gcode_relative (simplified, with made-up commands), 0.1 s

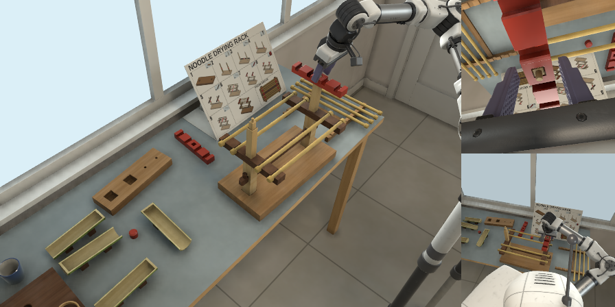R 650 219 342, 24 7 -97, -28 96 0, 48. Base. Camera -162 963 1100, 61 -32 -72, -47 -88 0

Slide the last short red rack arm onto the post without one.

G91 G1 X-0.7 Y-0.3 Z10.6
